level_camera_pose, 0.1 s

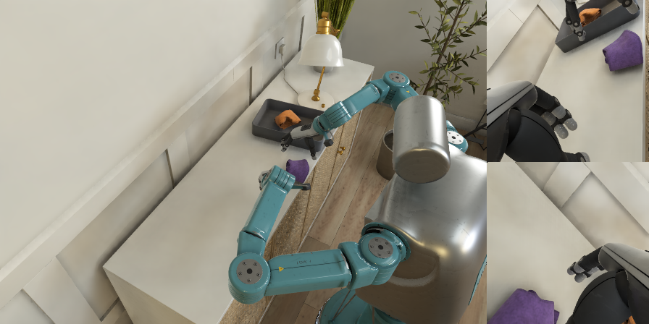R 199 954 975, 0 100 0, -91 0 40, 96, tips 15 -11 123, 21 104 125, 4 106 126. L 81 954 772, 0 100 0, 27 0 -96, 30, tips 16 -24 124, 21 -69 125, 4 -69 125. Base. Camera 1063, 0 72 70, 100 0 0
R550739494500600500409500540096t500500500i500500500m500500500 L520739443500600500527500404030t500500500i500500500m500500500 B500500500

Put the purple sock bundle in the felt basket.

R550740494500600500408500540096t500499500i500502499 Li500499500
